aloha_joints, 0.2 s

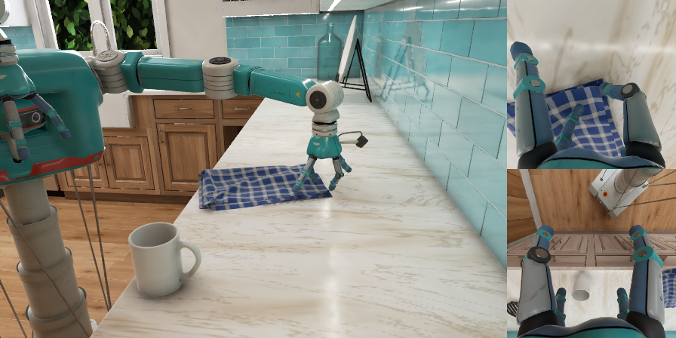R joints 106 28 -69 84 107 -97 -10, 419 1 232, 0 0 -100, 0 100 0, 126, tips 0 -73 123, 72 0 123, 0 72 123, -72 0 123. L joints 71 61 -75 29 -82 82 -16, 544 607 31, 1 2 -100, 100 3 1, 37, tips 0 25 123, 93 0 111, 0 -25 123, -96 0 109. Torso joints 478. Camera 1141 -23 401, -77 53 -36, 58 81 -3
[1.234, 1.062, -1.314, 0.513, -1.426, 1.423, -0.282, 0.29, 0.000, 0.025, 0.123, 0.093, 0.000, 0.111, 0.000, -0.025, 0.123, -0.096, 0.000, 0.109, 1.852, 0.482, -1.213, 1.460, 1.866, -1.697, -0.174, 1.00, 0.000, -0.073, 0.123, 0.072, 0.000, 0.123, 0.000, 0.072, 0.123, -0.072, 0.000, 0.123, 0.478]

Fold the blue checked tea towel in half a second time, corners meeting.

[1.256, 1.139, -1.312, 0.633, -1.426, 1.464, -0.286, 0.20, 0.000, 0.018, 0.121, 0.095, 0.000, 0.110, 0.000, -0.017, 0.120, -0.095, 0.000, 0.109, 1.852, 0.481, -1.213, 1.460, 1.866, -1.697, -0.173, 1.00, 0.000, -0.073, 0.123, 0.072, 0.000, 0.123, 0.000, 0.072, 0.123, -0.072, 0.000, 0.123, 0.478]
